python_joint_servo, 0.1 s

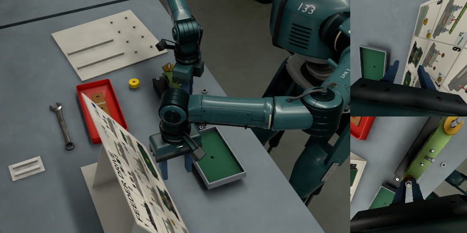R joints 106 25 -109 108 -79 74 126, 403 -60 114, -1 1 -100, -74 -68 0, 16. L joints 98 32 -98 67 -82 89 -60, 578 222 157, 0 -1 -100, 100 -8 0, 50. Torso joints 405. Base. Camera 933 973 1128, -31 -65 -69, -90 44 -2
right.servo_j([1.845, 0.432, -1.907, 1.882, -1.386, 1.286, 2.207])
right.gripper.move(0.016)
left.servo_j([1.716, 0.563, -1.714, 1.176, -1.427, 1.556, -1.043])
left.gripper.move(0.050)
torso.move(0.405)
base.move(0.000, 0.000, 0.000)

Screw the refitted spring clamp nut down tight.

right.servo_j([1.859, 0.422, -1.923, 1.878, -1.371, 1.275, 2.580])
right.gripper.move(0.000)
left.servo_j([1.717, 0.564, -1.713, 1.177, -1.427, 1.557, -1.042])
